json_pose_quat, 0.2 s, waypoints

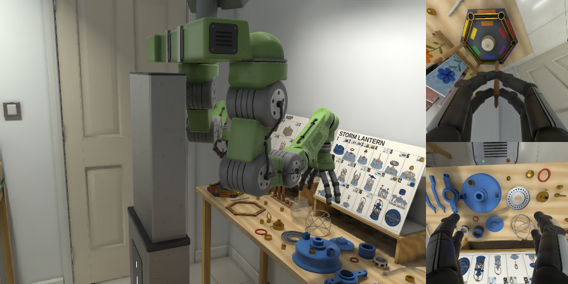R 459 6 1016, 0 0 -100, 0 100 0, 126, tips 18 -74 147, 18 74 147, -18 74 147, -18 -74 147. L 422 727 993, 14 20 -97, -84 55 -1, 0, tips 18 4 146, 18 -7 146, -18 -12 146, -18 11 146. Base. Camera -345 -928 1431, 39 90 -20, 92 -39 2
{"right": {"position": [0.459, 0.006, 1.016], "rotation": [0.000, 0.000, 1.000, -0.001], "gripper": 0.126, "thumb": [0.018, -0.074, 0.147], "index": [0.018, 0.074, 0.147], "middle": [-0.018, 0.074, 0.147], "ring": [-0.018, -0.074, 0.147]}, "left": {"position": [0.422, 0.727, 0.993], "rotation": [0.112, -0.471, 0.873, 0.057], "gripper": 0.000, "thumb": [0.018, 0.004, 0.146], "index": [0.018, -0.007, 0.146], "middle": [-0.018, -0.012, 0.146], "ring": [-0.018, 0.011, 0.146]}, "base": [0.000, 0.000, 0.000]}

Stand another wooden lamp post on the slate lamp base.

{"right": {"position": [0.459, 0.005, 1.015]}, "left": {"position": [0.423, 0.749, 0.973], "rotation": [0.115, -0.488, 0.863, 0.060], "thumb": [0.018, -0.006, 0.141], "index": [0.018, 0.009, 0.138], "middle": [-0.018, 0.004, 0.139], "ring": [-0.018, -0.005, 0.138]}}
